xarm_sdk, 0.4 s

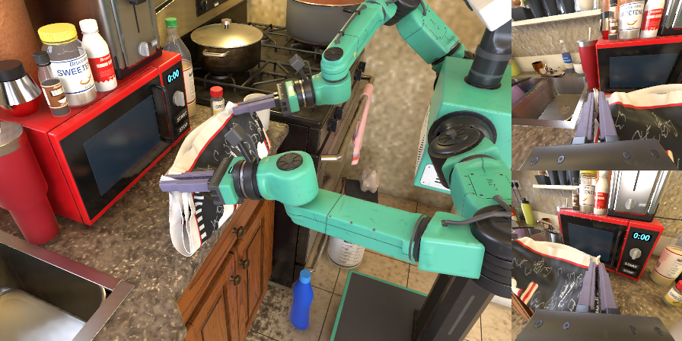R 541 151 194, 88 42 -23, 43 -90 0, 5. L 540 440 193, 95 14 -27, 14 -99 -1, 6. Camera 202 842 622, 31 -72 -62, -92 -39 0
right.set_servo_cartesian([541.2, 150.6, 193.8, -179.5, -76.5, 24.9])
right.set_gripper_position(50)
left.set_servo_cartesian([539.9, 439.6, 193.0, -178.9, -74.6, 7.1])
left.set_gripper_position(68)

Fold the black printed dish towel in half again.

right.set_servo_cartesian([540.2, 150.0, 198.2, -179.7, -77.1, 25.1])
right.set_gripper_position(0)
left.set_servo_cartesian([539.0, 439.8, 197.2, -178.6, -74.9, 6.7])
left.set_gripper_position(43)
